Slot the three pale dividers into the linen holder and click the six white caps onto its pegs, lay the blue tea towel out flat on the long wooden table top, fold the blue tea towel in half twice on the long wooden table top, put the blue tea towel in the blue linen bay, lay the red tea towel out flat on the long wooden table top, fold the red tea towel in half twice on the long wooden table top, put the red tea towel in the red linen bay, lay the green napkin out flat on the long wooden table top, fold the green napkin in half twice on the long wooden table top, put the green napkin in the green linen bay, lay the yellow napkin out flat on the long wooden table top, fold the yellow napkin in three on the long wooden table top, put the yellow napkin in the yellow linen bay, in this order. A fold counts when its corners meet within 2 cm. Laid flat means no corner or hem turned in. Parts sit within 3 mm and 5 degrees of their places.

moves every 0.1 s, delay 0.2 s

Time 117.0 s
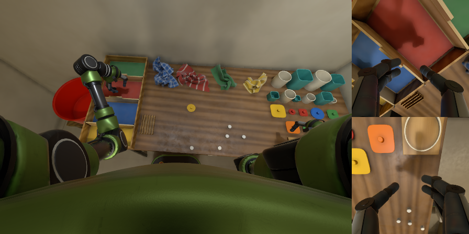C569 R651674291500600500502500400045t500468646i512530647m488530647e573648251 L419673361497600500583502556038t500528646i512473647m488473647e433646274 E500569

L557499451500511498500
L556498451500511498500
L556499451499510498500
L556501452499510498500
L556503453499511499500
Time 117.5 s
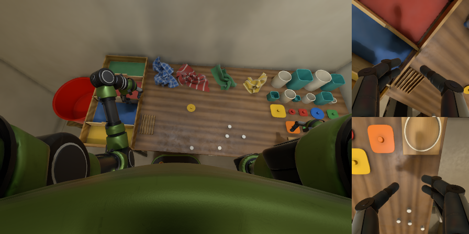C569 R651674291500600500502500400045t500468646i512530647m488530647e573648251 L441673343499600501590501544038t500528646i512473647m488473647e441650256 E500569

L556507453500511499500
L555510453500511499500
L556514453500511499500
L556515454500512499500
L557515454500512499500
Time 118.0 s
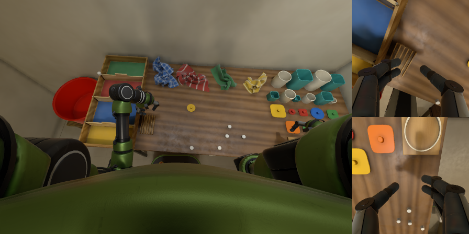C569 R651674291500600500502500400045t500468646i512530647m488530647e573648252 L463675325499600500595501531038t500528646i512473647m488473647e443650239 E500569

L557515454500512499500
L557514453499511499500
L556514453499511499500
L556515453500511499500
L556515453500512498500
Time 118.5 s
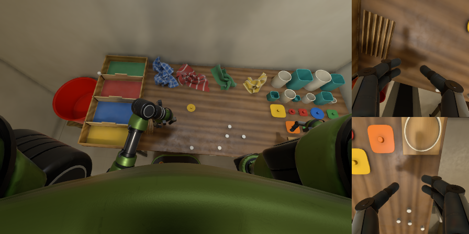C569 R651674291500600500502500400045t500468646i512530647m488530647e573648252 L486681308499600500599501516038t500528646i512473647m488473647e435649229 E500569

L556515453500511498500
L556515454499511499500
L552520459499510499500
L546526465500508499500
L534531475500506499500
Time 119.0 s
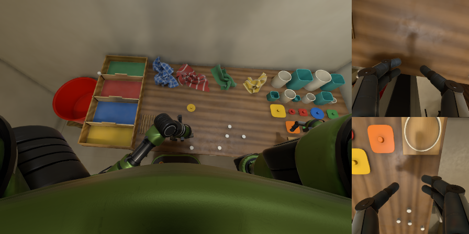C569 R651674291500600500502500400045t500468646i512530647m488530647e573648252 L507686290499600500600501501038t500528646i512473647m488473647e428648233 E500569

L523533484
L513530492
L506524496
L502516499
L500511499
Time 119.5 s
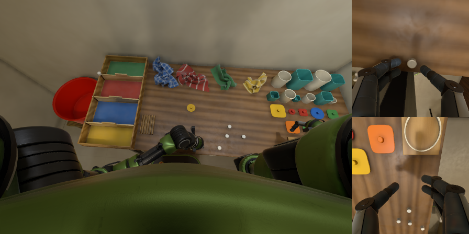C569 R651674291500600500502500400045t500468646i512530647m488530647e573648252 L521697280499600500600501493038t500528646i512473647m488473647e429649238 E500569

hold
hold
hold
hold
hold
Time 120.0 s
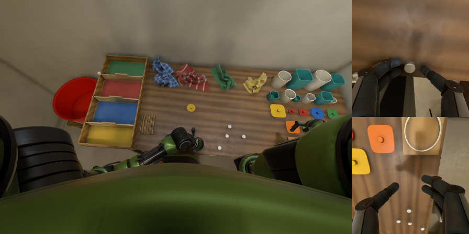C569 R651674291500600500502500400045t500468646i512530647m488530647e573648252 L521702280500600500600500493038t500528646i512473647m488473647e429649238 E500569

hold
L499500500
L498500500
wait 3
Lt500496500i500504500m500505500
Lt500495500i500505500m500506500
Lt500495500i500505500
Lt500495500i500505500m500506500
Lt500495500i500505500m500506500
